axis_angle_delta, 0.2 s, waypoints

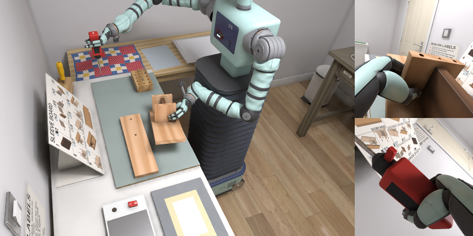R 668 -243 1188, 97 -22 -12, 22 97 2, 16, tips 14 27 101, 18 69 109, 3 43 102. L 406 129 956, 92 -4 -40, -16 -95 -28, 11, tips 9 -35 103, 17 -57 105, 5 -59 105. Base. Camera 802 979 1867, -33 -63 -70, -91 42 5

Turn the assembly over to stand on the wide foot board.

right rotation: -0.19 -0.42 0.89 0.6; gripper: 0.1; thumb: 0.7 3.7 -2.1; index: -0.1 -2.2 -0.3; middle: 0.1 -0.7 -0.4
left position: 0.1 0.6 -0.6; rotation: -0.99 0.14 0.00 3.3; gripper: 0.0; thumb: 1.1 -3.9 -3.1; index: -0.1 3.2 -1.7; middle: 0.0 1.7 -0.7
base: 0.1 0.0 0.0
